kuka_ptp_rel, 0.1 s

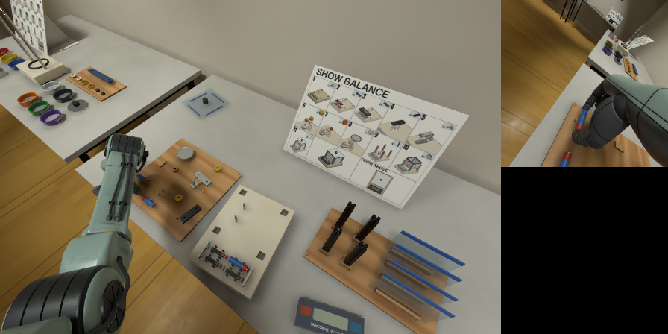R joints -65 33 52 28 -59 -50, 271 648 30, 0 0 -100, -28 96 0, 29, tips 19 23 149, 19 87 150, 8 54 76, -14 51 68. Torso joints 680. Base. Camera 347 68 661, 34 50 -79, 80 -60 -3

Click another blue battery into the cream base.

PTP_REL {A1 0.00, A2 -0.12, A3 0.98, A4 -0.23, A5 -0.77, A6 0.46}
GRIP(13.7)
